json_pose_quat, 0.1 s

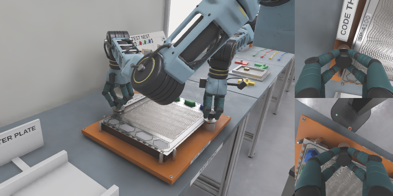R 220 84 89, 0 0 -100, -69 72 0, 14, tips 19 -15 130, 19 15 130, -19 15 130, -19 -15 130. L 465 304 87, 0 0 -100, -87 -49 0, 15, tips 19 15 129, 19 -16 130, -19 -14 130, -19 14 130. Base. Camera -183 688 449, 71 -57 -41, -61 -79 4
{"right": {"position": [0.220, 0.084, 0.089], "rotation": [0.001, 0.372, -0.928, 0.000], "gripper": 0.014, "thumb": [0.019, -0.015, 0.130], "index": [0.019, 0.015, 0.130], "middle": [-0.019, 0.015, 0.130], "ring": [-0.019, -0.015, 0.130]}, "left": {"position": [0.465, 0.304, 0.087], "rotation": [0.002, -0.862, 0.507, 0.000], "gripper": 0.015, "thumb": [0.019, 0.015, 0.129], "index": [0.019, -0.016, 0.130], "middle": [-0.019, -0.014, 0.130], "ring": [-0.019, 0.014, 0.130]}, "base": [0.000, 0.000, 0.000]}

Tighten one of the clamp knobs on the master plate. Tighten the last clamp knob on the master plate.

{"right": {"position": [0.220, 0.083, 0.089], "rotation": [-0.001, 0.088, -0.996, 0.000], "gripper": 0.000, "thumb": [0.018, -0.001, 0.125], "index": [0.019, -0.006, 0.120], "middle": [-0.019, -0.007, 0.120], "ring": [-0.019, 0.007, 0.120]}, "left": {"position": [0.465, 0.303, 0.088], "rotation": [0.000, -0.681, 0.732, -0.003], "gripper": 0.000, "thumb": [0.018, 0.003, 0.124], "index": [0.019, 0.004, 0.120], "middle": [-0.019, 0.004, 0.121], "ring": [-0.019, -0.005, 0.120]}}
